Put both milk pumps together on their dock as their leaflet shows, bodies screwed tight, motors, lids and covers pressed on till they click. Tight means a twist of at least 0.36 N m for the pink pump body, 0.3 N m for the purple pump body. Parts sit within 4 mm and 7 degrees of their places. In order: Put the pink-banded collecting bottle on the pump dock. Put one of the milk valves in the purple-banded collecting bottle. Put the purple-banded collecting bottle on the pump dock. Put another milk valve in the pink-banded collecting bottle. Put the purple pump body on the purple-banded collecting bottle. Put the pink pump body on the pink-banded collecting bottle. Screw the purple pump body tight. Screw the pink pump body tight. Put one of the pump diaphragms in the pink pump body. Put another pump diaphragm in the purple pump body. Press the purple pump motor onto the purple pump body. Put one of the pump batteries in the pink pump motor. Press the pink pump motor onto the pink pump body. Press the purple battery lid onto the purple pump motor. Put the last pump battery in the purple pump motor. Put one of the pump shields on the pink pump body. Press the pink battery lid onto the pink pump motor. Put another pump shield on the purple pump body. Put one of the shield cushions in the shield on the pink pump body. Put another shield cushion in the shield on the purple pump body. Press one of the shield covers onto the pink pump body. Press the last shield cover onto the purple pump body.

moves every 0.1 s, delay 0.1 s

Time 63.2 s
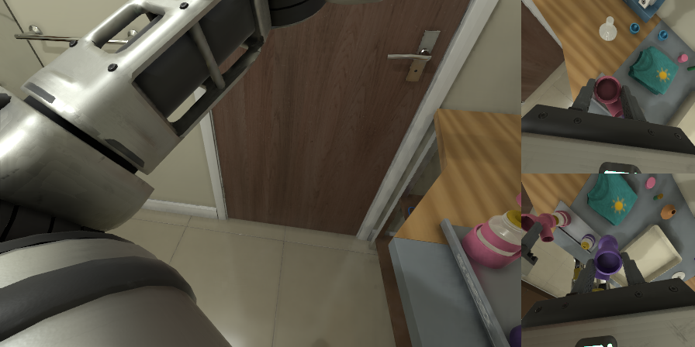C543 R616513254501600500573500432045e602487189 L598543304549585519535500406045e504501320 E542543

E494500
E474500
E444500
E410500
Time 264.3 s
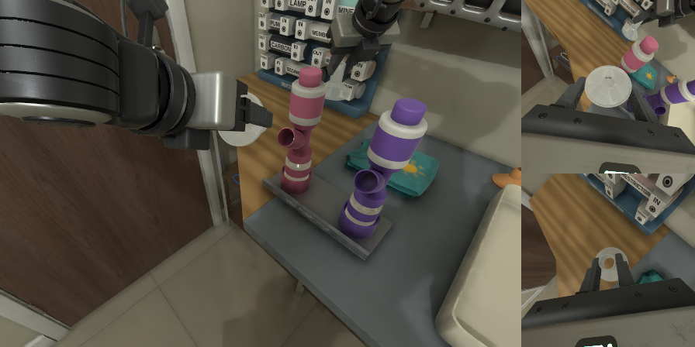C543 R543550388489582557598500519026e598513298 L492544325543557570590479462075e401502268 E485543

R500499499 B447503443
L500499500 B453503449
B463502460
R498501501 B478501476
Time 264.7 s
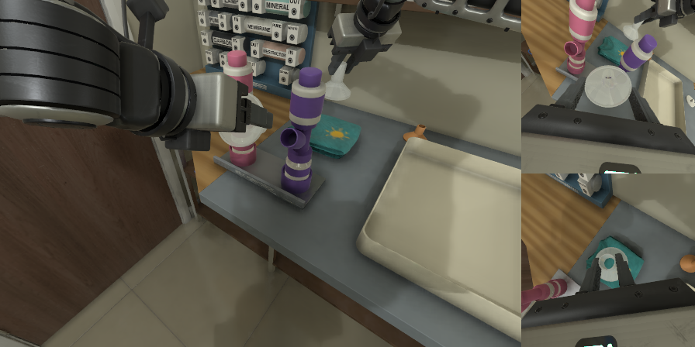C543 R543550388489581557598500519026e597513300 L492544325543557570590479462075e400502269 E485543

L498501501 B493500491
R497502503
hold
hold
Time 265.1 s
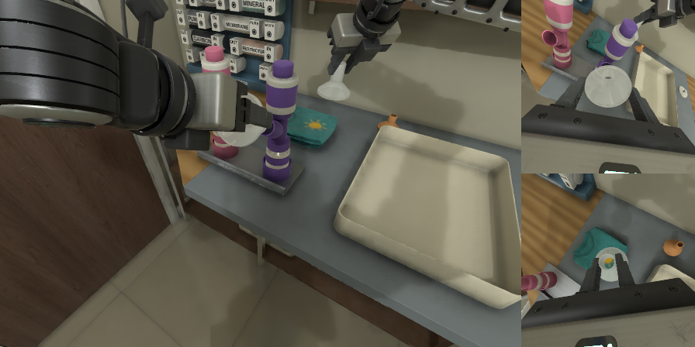C543 R542550388489582557598500519026e595513303 L492544325543557570590479462075e399502268 E485543

hold
hold
hold
hold
L487498501498497497500
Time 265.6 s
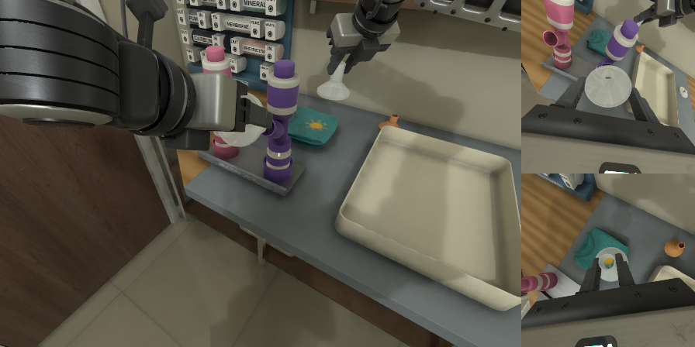C543 R542550388489582557598500519026e595513303 L492544325543557570590479462075e399502268 E485543

L472496504497494494500
L460495509495491490500
L454497516492488487500e472513474
L455500527490485484500e479513480
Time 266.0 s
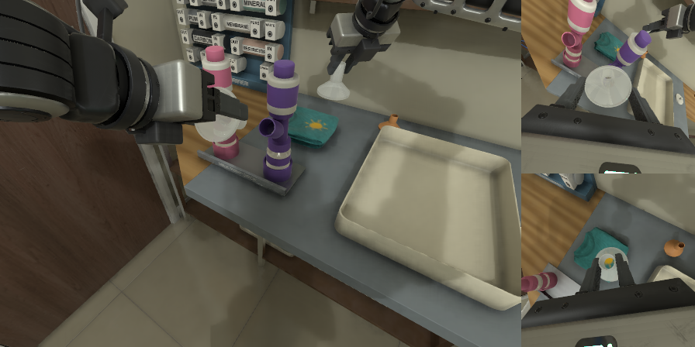C543 R542550388489582557598500519026e595513303 L479543328542557571590466473075e388507259 E485543

L460503534490484483500e488513490
L470505533492486486500
L480504526494490490500
L490501514497495495500
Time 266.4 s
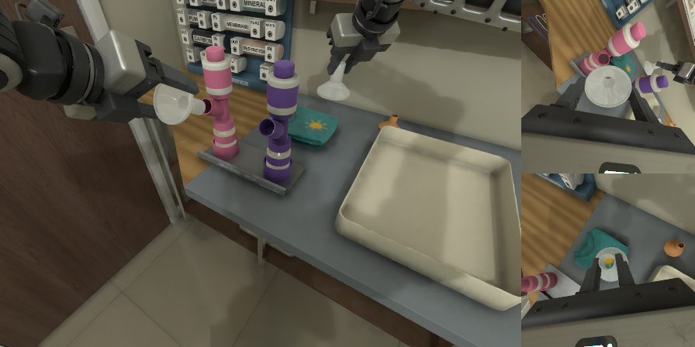C543 R542550388489582557598500519026e595513303 L463544341540557572583444499075e385512257 E485543

L497500504
hold
hold
hold
L501501502
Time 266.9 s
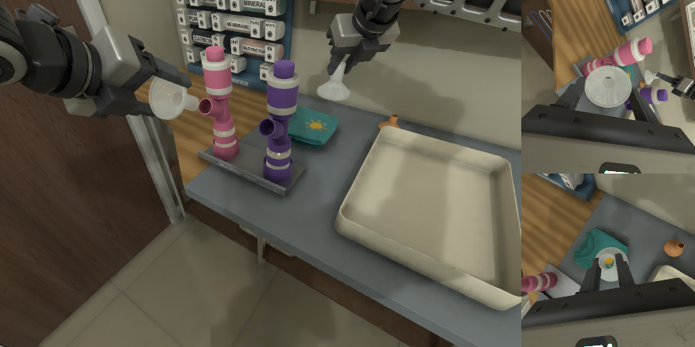C543 R542550388489582557598500519026e595513303 L462544343539557572582442502075e385512257 E485543

L502502504501499500500
L503502505
L503502504
L503502504500500501500
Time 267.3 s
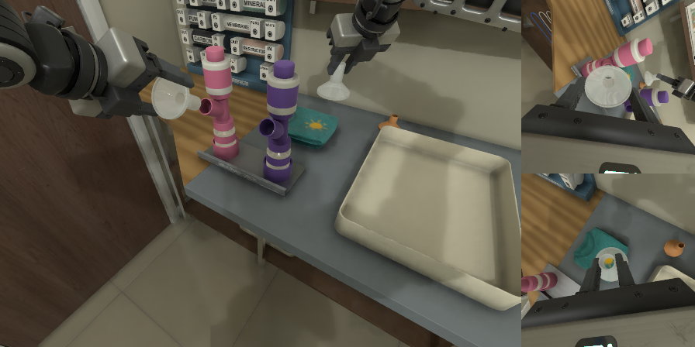C543 R542550388489582557598500519026e595513303 L463545345539557573582442502075e386513259 E485543

L503503504
L502504504
L501504504
L502503504
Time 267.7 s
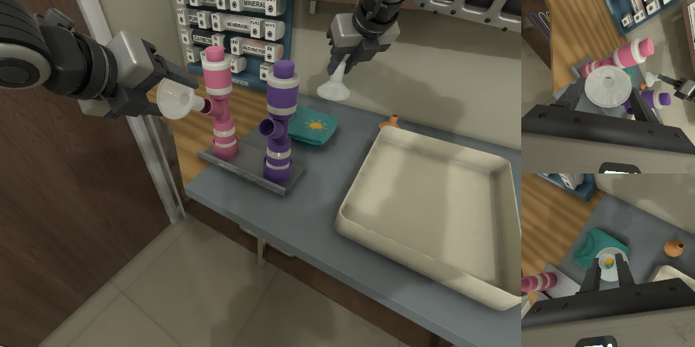C543 R542550388489582557598500519026e595513303 L464546347538557573582443502075e387513261 E485543

L503503504
L502503504
L501503504
L502503504
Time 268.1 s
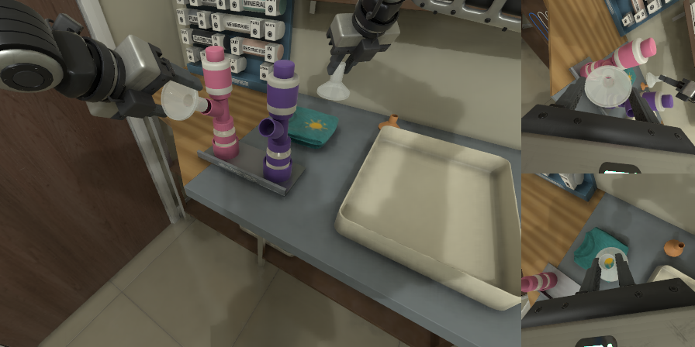C543 R542550388489582557598500519026e595513303 L464548349538557573582443502075e388514263 E485543

L503503504
L503503504
L502503504
L501503504
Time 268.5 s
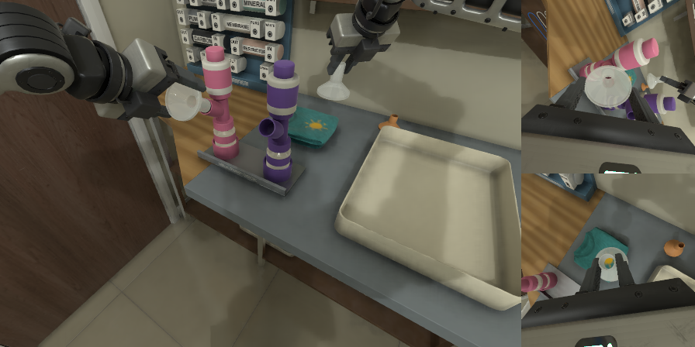C543 R542550388489582557598500519026e595513303 L466549351538557573582443502075e390515264 E485543

L502503504
L503503504
L502503504
L502503504
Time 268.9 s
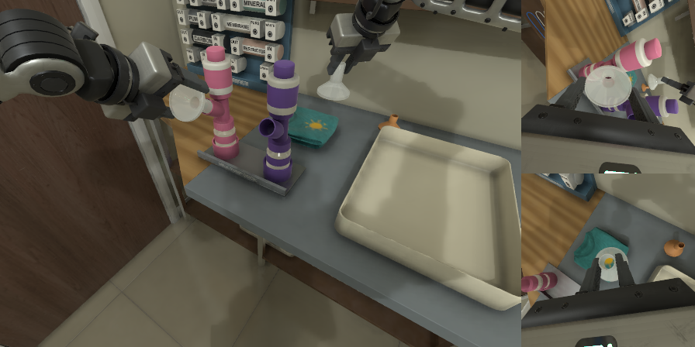C543 R542550388489582557598500519026e595513303 L467551352538557573582443502075e391515266 E485543

L502503504
L502503504
L502503504
L502503504
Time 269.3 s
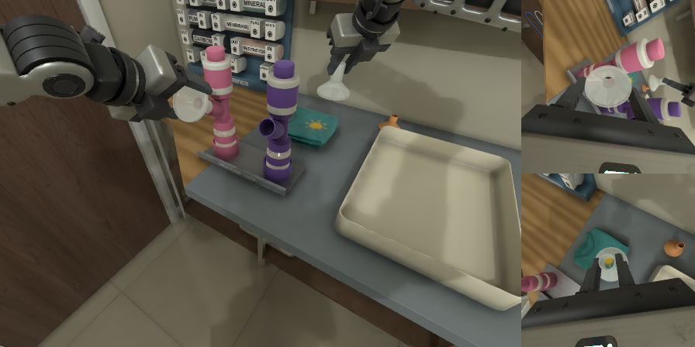C543 R542550388489582557598500519026e595513303 L467552354538557573582443502075e392516267 E485543

L502503504e504497503
L502503504e504498503
L502502504
L501502503
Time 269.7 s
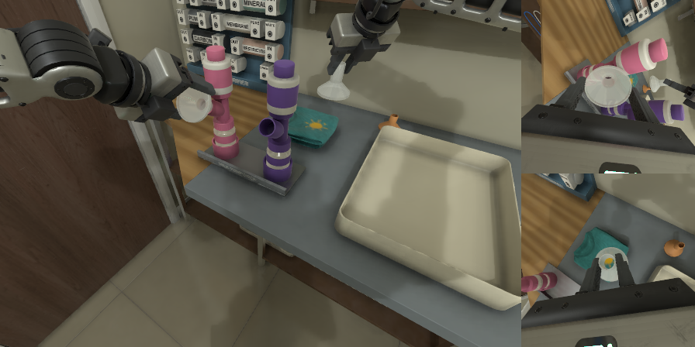C543 R542550388489582557598500519026e595513303 L468553356538557573582443502075e393516269 E485543

hold
hold
L501500500500500500521
hold
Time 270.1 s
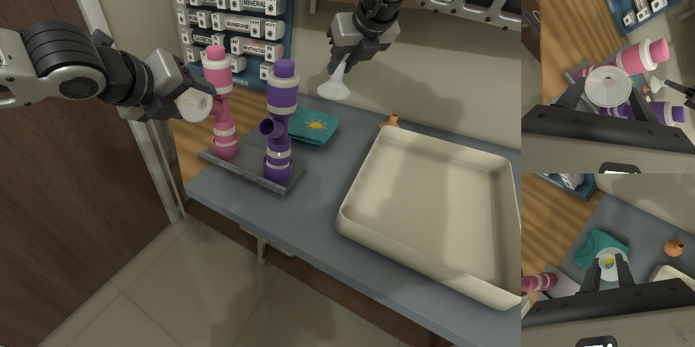C543 R542550388489582557598500519026e595513303 L469553357538557573582443502087e394516269 E485543

hold
hold
L499500499
L498498496
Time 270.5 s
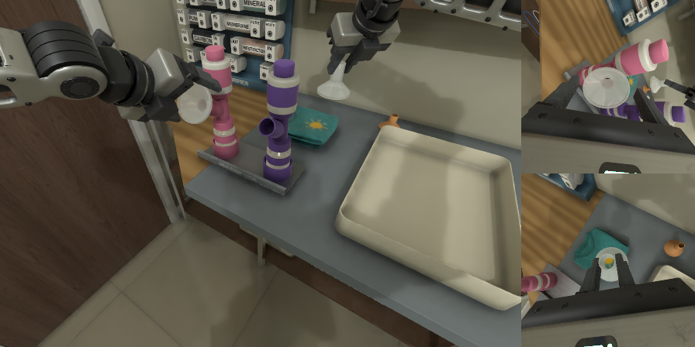C543 R542550388489582557598500519026e595513303 L469553356538557573582443502096e394516269 E485543

L496494492500499500500
L493489487
L491486483
L491486483
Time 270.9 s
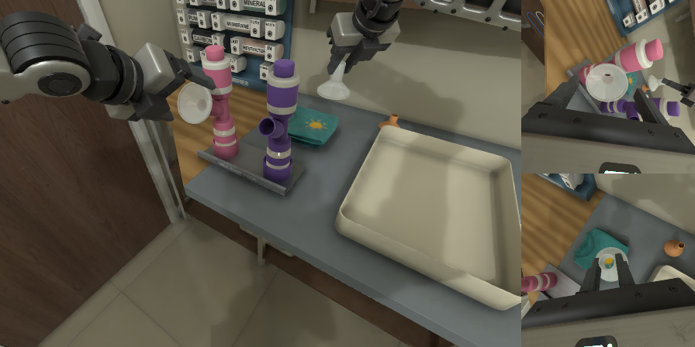C543 R542550388489582557598500519026e595513303 L466549351537557573582443503096e390514264 E485543

L492488485499500499504
L495493491
L498498498500500500500
hold
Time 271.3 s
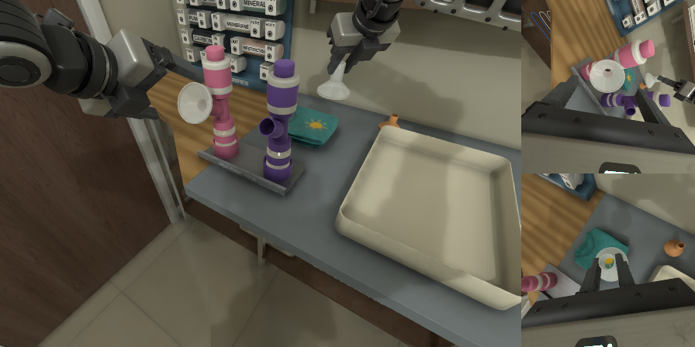C543 R542550388489582557598500519026e595513303 L463546347538557573582442503100e387513261 E485543

L501501500
hold
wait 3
B500500496
B500500486
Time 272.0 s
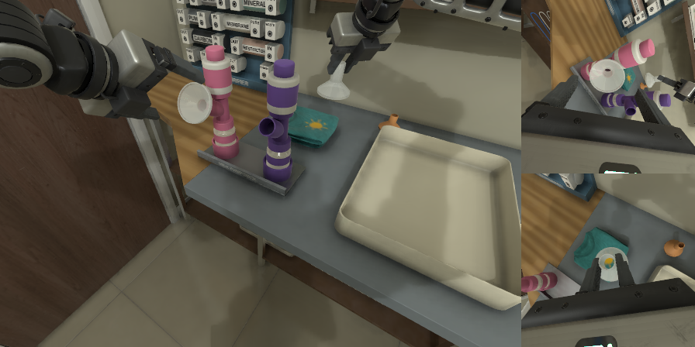C543 R542550388489582557598500519026e595513303 L464546347538557573582442503100e387513261 E485543

B500500475
B500500473
R501500500 B500500483
R499500500
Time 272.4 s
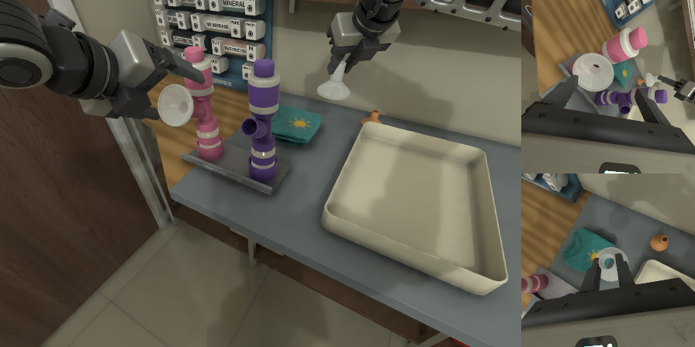C543 R542550388489582557598500519026e595513303 L464546347538557573582442503100e387513261 E485543

hold
hold
hold
R498494488497503506500 L500492489501505495500
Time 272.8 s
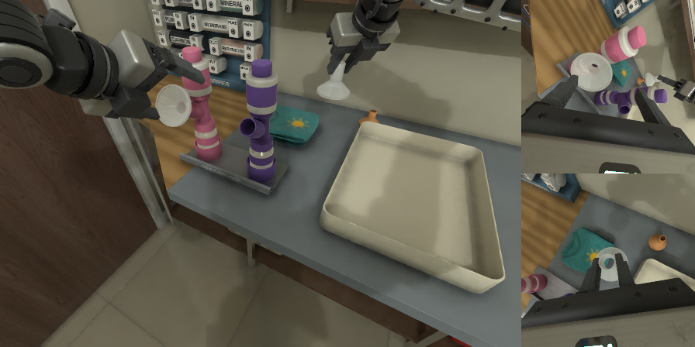C543 R542550388489582557598500519026e595513303 L464546347538557573582442503100e387513261 E485543

R496488475494507512500 L500484476502511490500
R493481463490510517500 L500475464504515486500
R490478458486512521500 L501468458505518484500
R488475457484513522500 L503463455505520482500
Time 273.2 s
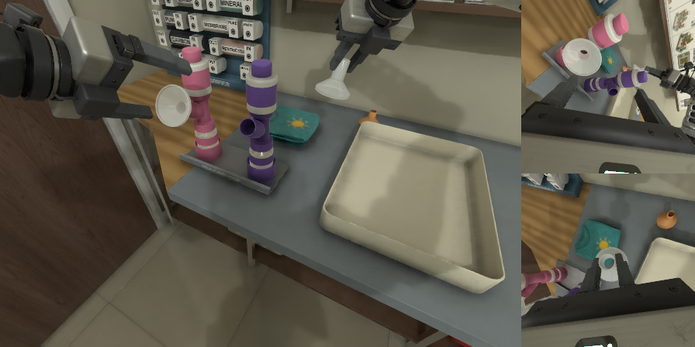C543 R539542374476585547597526503026e602513298 L464536333562544565568428484100e378518247 E485543

R486473457483514522500 L507461454505521482500
R484473460482514521500 L514462454505520482500
R482474462480514520500 L522464456505519482500
R481474463478514519500e502492495 L531469460505518484500
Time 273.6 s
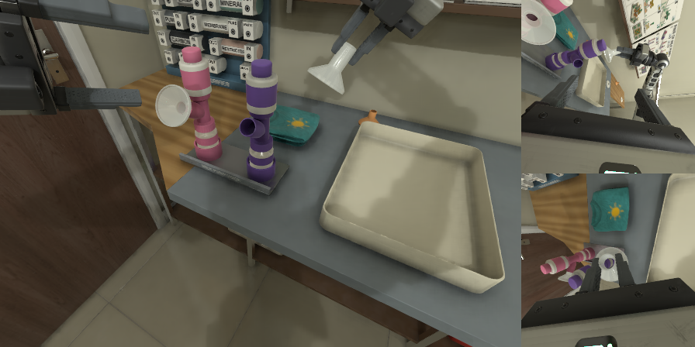C543 R532531356457585532581551472026e605512294 L469519313587519545538416462100e373528238 E485543

R480474464478513518500 L537475464504517486500
R479476464477513516500 L535482472503513488500
R478478464476513515500 L527489482502509492500
R476480464475512514500 L515495491501505496500
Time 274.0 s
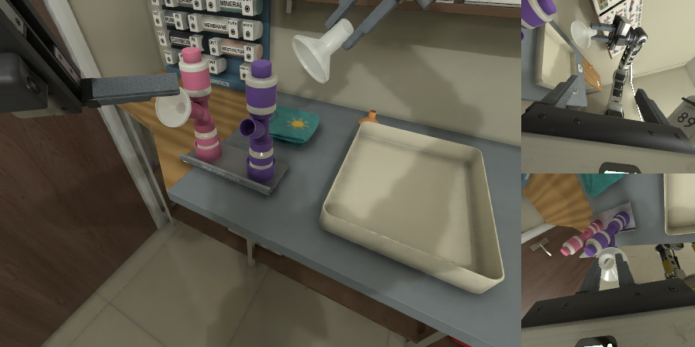C543 R523520340441580513558553439026e605510292 L484511300596502527515413452100e376534245 E485543

R477482463474512513500
R477485461473511511500
R477487459473510510500e503499496
R477492457473509509500e505500494 L500500500
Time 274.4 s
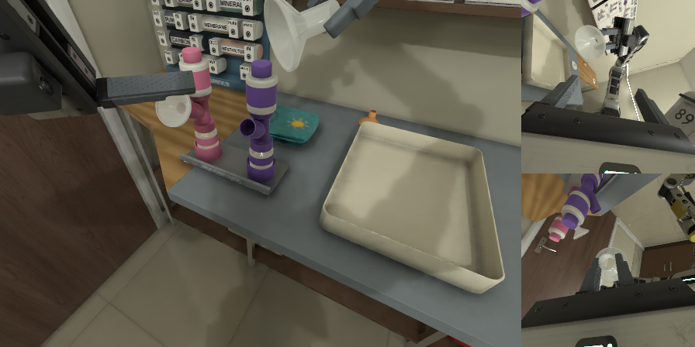C543 R513513322429570494538531413026e606509291 L485511300597500526513413452100e376534246 E485543

R479495457473509508500
R483498463477507506500
R488500472483504504500
R494500485490502502500
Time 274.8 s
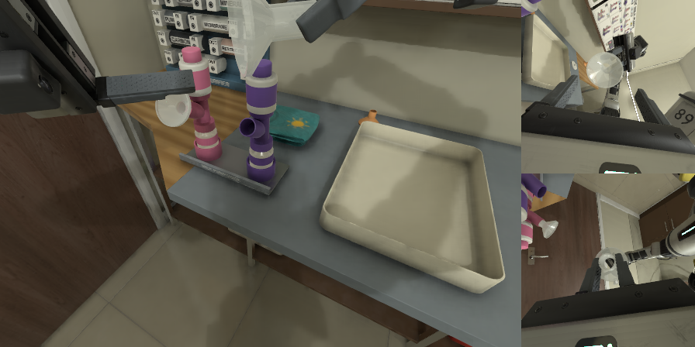C543 R505512306421558480526502404026e608510290 L485511300597500526513413452100e376534246 E485543

R498500495
hold
hold
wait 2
L504500501501500499500
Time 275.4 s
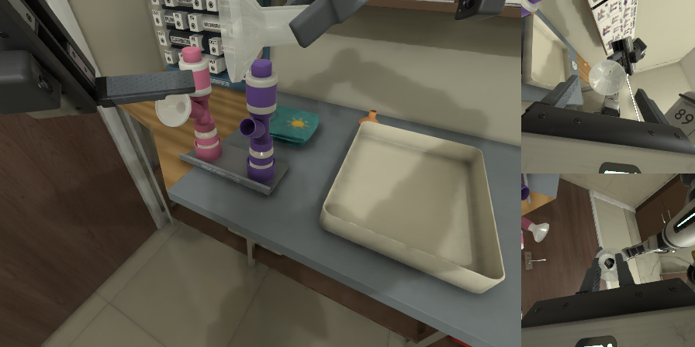C543 R505512305421557479526500403026e608510290 L485511300597500526513413452100e376534246 E485543

L509501502
L513501503
L515500503500501499500
L514501504
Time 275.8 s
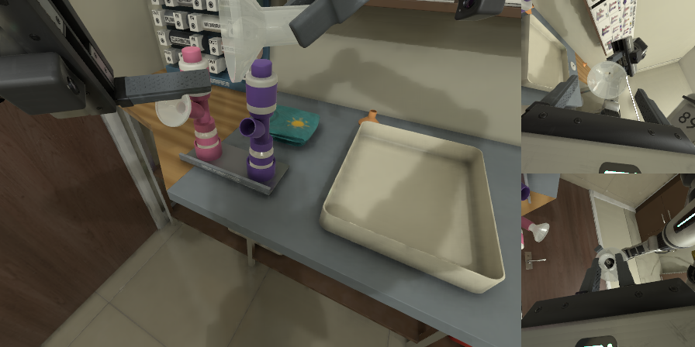C543 R505512305421557479526500403026e608510290 L490511301597499525512414451100e378534251 E485543

L512501504
L509500502
L506499501
L503499501
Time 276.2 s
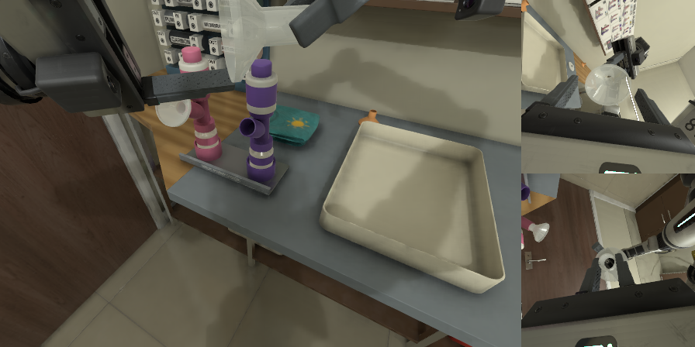C543 R505512305421557479526500403026e608510290 L494511302597499525511413451100e380532255 E485543

L501500501
hold
L500500500500500500460
L500500500500500500460
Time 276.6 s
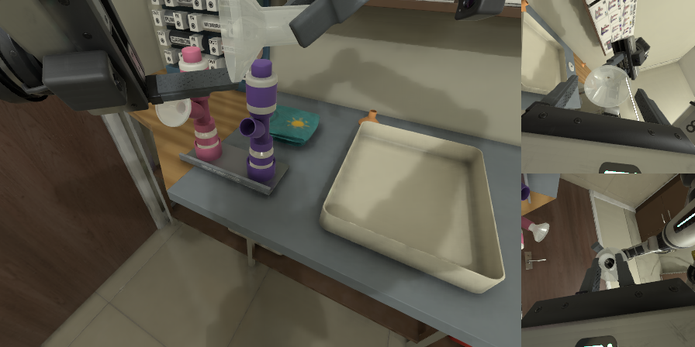C543 R505512305421557479526500403026e608510290 L495511302597499525511413451080e381532255 E485543

L500500500500500500460
L500500500500500500490
L500500500500500500490
L500500500500500500490
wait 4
R500500500500500500526
hold
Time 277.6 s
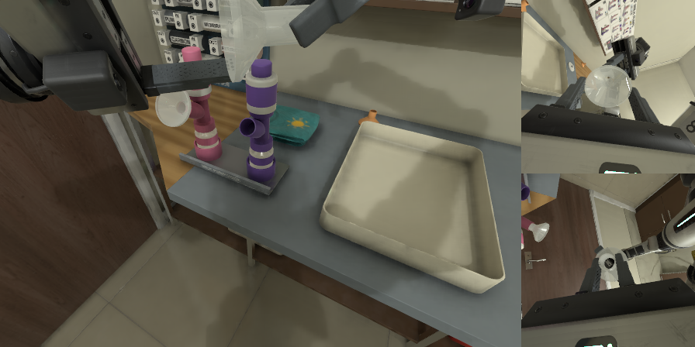C543 R505512305421557479526500403043e608510290 L495511302597499525511413451075e381532255 E485543

hold
hold
R505500501
R513499504
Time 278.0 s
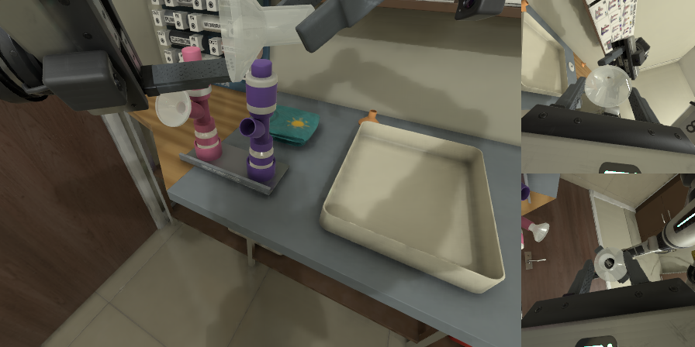C543 R505512305421558479526500403052e608510289 L495511302597499525511413451075e381532255 E485543

R522497508501500500500 L497500499
R530496513502500499500 L492500497
R530500523506499496500 L487502497500499501500
R523507535511498493500e497495502 L485505499502497504500
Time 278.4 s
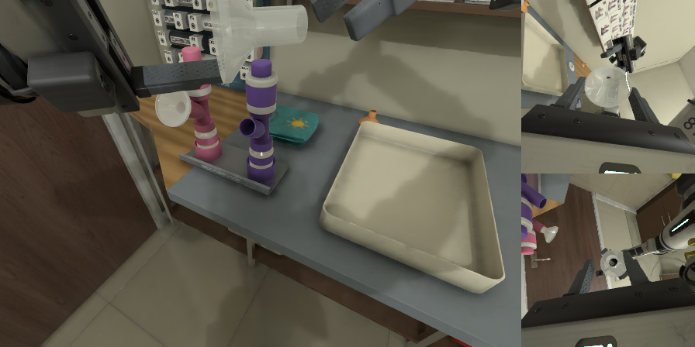C543 R517511311422560481526504404052e611513286 L491511301597499526512414451075e379533252 E485543

R515516545516497490492 L487511505505494508500
R511523551520496487500 L492518511508490514500
R511527550520495486500 L496521515509488517500
R512526544519495486500 L498520515509489518500
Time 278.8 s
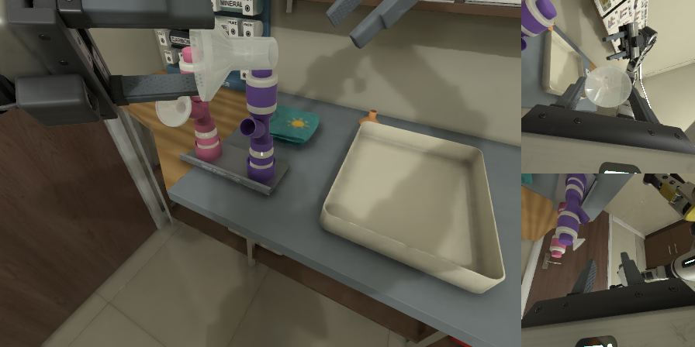C543 R523520332435576495534524409044e607511291 L488518305591513539534424446075e377522246 E485543

R512524539518495486500 L498520514508490518500
R514523534517494485500 L498520514508491518500
R516523530516494485500 L498519514507492518500e510473504
R518524529516494485500 L498519514506491518500
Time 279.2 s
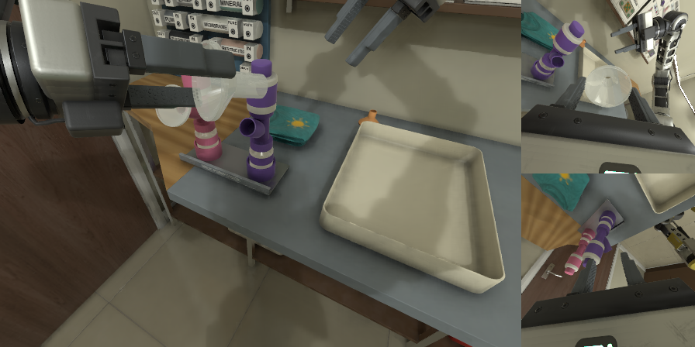C543 R530530347452587511549536421044e603510295 L487527311579531553560444443075e381505246 E485543

R524528531517493482500e499500501 L497521516507490520500
R531532532518492479500e501500499 L497523518508491524500
R536533531517491477500 L497524518507492526500
R539534531515491477500 L496524517506492526500
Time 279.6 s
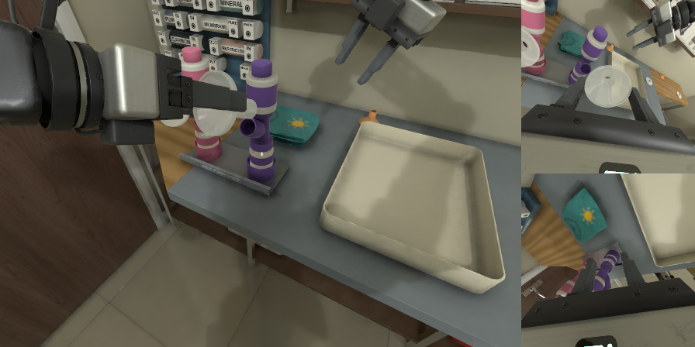C543 R543543361478593530569537438044e604511295 L486537319557548567582475449075e388500255 E485543

R539534532513491478500 L496520514505493523500
R539533532511492480500 L497515511503495517500
R538531534508494482500 L499508506501498509500
R536530537507495484500 L499503502500499503500
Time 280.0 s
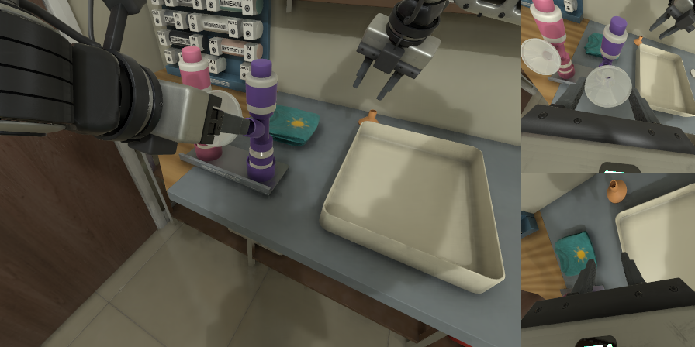C543 R560558376501590543585522452044e604515296 L484544324538557573589500454075e397495262 E485543

R533529539506496485500
R531528541505496487500
R528525544504497489500e481506517
R525524543503498491500e476506520
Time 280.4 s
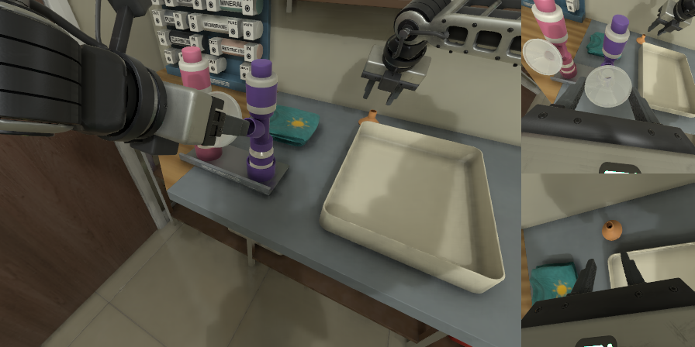C543 R574570394516585550591507459044e598519302 L484544324537557573589500455075e397495262 E485543

R519519537503498493500
R514514528502499495500
R508507516501499497500
R502502506
